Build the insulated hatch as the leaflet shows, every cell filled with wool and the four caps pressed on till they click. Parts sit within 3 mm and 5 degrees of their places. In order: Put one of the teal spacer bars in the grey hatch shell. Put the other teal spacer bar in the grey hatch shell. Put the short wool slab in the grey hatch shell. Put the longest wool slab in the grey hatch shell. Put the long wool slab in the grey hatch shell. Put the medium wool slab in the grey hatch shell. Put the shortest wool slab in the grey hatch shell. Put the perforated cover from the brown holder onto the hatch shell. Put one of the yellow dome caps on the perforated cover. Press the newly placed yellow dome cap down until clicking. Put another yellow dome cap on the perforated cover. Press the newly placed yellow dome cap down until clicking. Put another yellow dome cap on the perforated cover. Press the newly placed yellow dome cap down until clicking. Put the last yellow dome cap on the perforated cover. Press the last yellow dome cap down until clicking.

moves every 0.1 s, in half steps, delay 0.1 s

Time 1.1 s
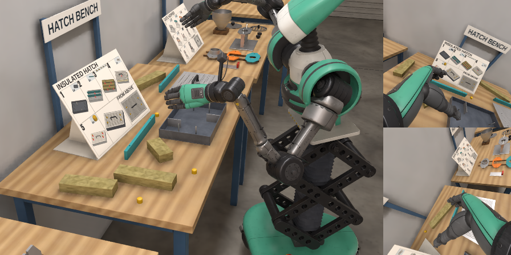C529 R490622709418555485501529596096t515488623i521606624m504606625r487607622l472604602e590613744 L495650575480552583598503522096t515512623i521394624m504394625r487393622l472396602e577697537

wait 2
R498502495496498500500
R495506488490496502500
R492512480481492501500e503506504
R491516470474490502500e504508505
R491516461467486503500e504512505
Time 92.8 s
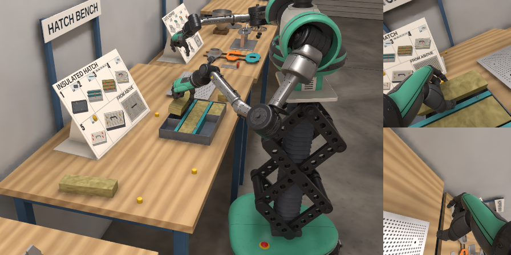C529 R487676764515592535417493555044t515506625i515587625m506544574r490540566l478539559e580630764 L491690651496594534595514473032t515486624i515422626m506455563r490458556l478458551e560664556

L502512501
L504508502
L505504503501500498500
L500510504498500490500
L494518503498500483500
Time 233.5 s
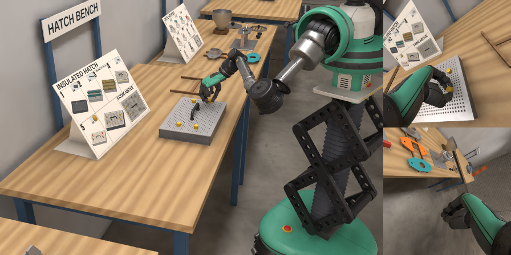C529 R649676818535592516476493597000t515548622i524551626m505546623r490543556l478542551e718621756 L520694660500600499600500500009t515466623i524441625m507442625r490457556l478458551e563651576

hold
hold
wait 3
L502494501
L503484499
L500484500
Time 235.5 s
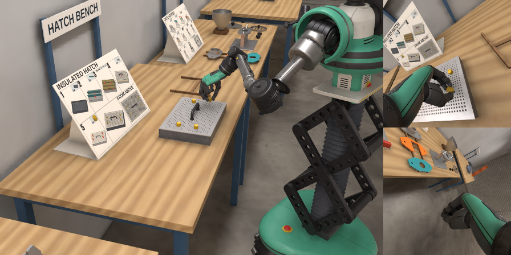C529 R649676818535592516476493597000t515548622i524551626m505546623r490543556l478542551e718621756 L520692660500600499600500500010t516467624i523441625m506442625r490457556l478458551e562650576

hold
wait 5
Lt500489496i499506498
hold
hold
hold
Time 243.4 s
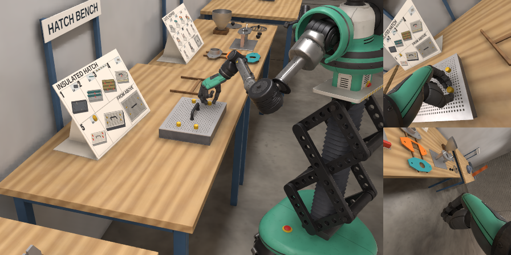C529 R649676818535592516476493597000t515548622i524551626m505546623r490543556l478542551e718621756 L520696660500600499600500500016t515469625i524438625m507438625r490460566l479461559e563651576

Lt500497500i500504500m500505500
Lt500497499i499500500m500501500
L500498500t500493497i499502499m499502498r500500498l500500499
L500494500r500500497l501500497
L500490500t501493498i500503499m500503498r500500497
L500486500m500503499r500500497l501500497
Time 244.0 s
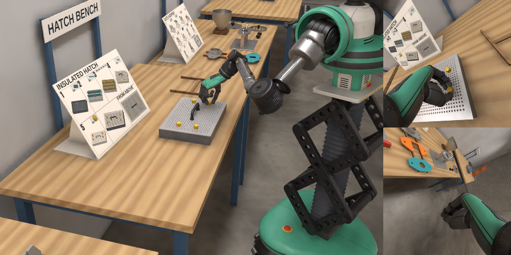C529 R649676818535592516476493597000t515548622i524551626m505546623r490543556l478542551e718621756 L520695660500600499600500500010t515466624i523440625m506441624r490460564l479461557e563650576

L500484500m500502500r500500497
L500484500t500496499l500499498
Lr500499498
Ll500499499
Lt499501502i500502501m500503501r499500506l500501505
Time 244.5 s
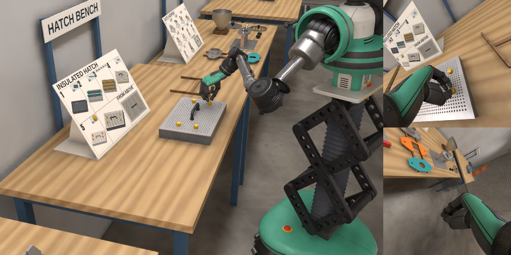C529 R649676818535592516476493597000t515548622i524551626m505546623r490543556l478542551e718621756 L520692660500600499600500500002t515460623i523442624m506443624r491460560l479460554e562650576

hold
Lt500499501i500503500m500504500r500500505
Lt500496500i500505500m500504500
Lt500496500
Li500504500
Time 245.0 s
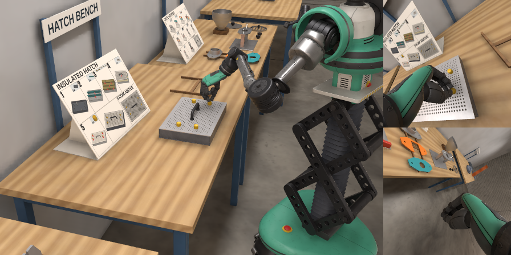C529 R649676818535592516476493597000t515548622i524551626m505546623r490543556l478542551e718621756 L520692660500600499600500500000t515459624i524446625m506448625r490460566l479461559e562650576

Lt500495498i500502499m500502499r500500499
Lt501493498i499502499m500504499r500500497l500500498
L500498500m500504498
Lr500500497l501500497
L500488500t500496499i500501500m500502499
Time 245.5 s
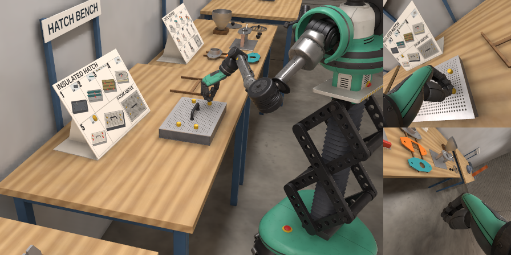C529 R649676818535592516476493597000t515548622i524551626m505546623r490543556l478542551e718621756 L520692660500600499600500500000t515457624i523448625m507449625r490460563l479461557e562650576

L500464500t500507500i501492501m500491501r499500500l501500500
L496440495t500518501i503477502m500482501r500500502l500500502
L489422487497502501500t500528500i501472501m500474500r500499503
L474424473493504501500i499483498r500500502l500500502
L453442452489506503500i498494498r500500502
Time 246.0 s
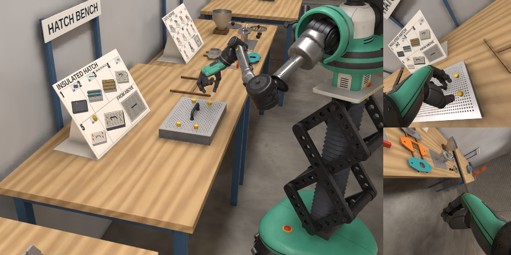C529 R649676818535592516476493597000t515548622i524551626m505546623r490543556l478542551e718621756 L518678657500600497600500498044t515482625i525422626m507424626r490460565l479461559e559645575

L437462435486506504500l500500501e491434457
L428474426484508505500
L425478424484508505500
L425480424484508505500
L426480425483508507500
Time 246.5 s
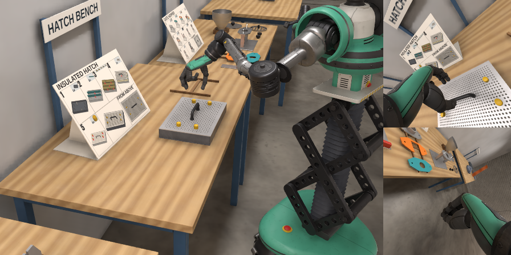C529 R649676818535592516476493597000t515548622i524551626m505546623r490543556l478542551e718621756 L499670638495599484600503491050t515486624i524421625m507421626r490460566l479461559e559628564

L426480425483508507500
L430482427484508505500
L441484437486506504500
L456488454488504505500
L478494477494502503500
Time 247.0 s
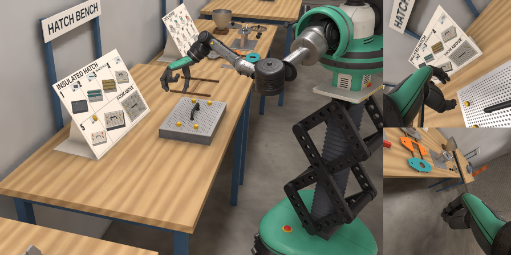C529 R649676818535592516476493597000t515548622i524551626m505546623r490543556l478542551e718621756 L483666621490595472599506484050t515486624i524421625m507421626r490460566l479461559e561627561

hold
hold
hold
hold
hold
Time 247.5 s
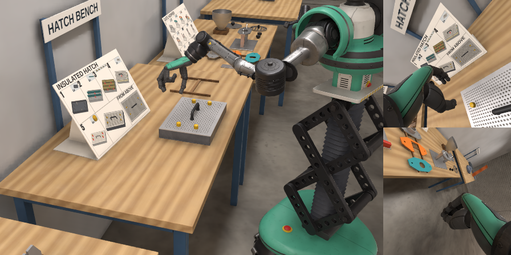C529 R649676818535592516476493597000t515548622i524551626m505546623r490543556l478542551e718621756 L482665620489595471599506484050t515486624i524421625m507421626r490460566l479461559e562627561

hold
hold
hold
hold
hold
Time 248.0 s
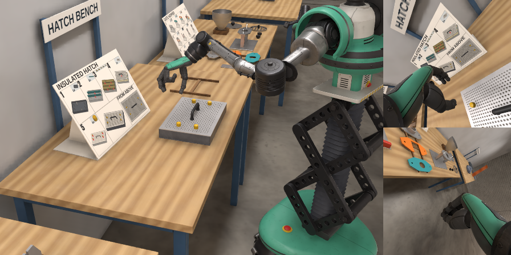C529 R649676818535592516476493597000t515548622i524551626m505546623r490543556l478542551e718621756 L482666620489595471599506484050t515486624i524421625m507421626r490460566l479461559e562627561

done
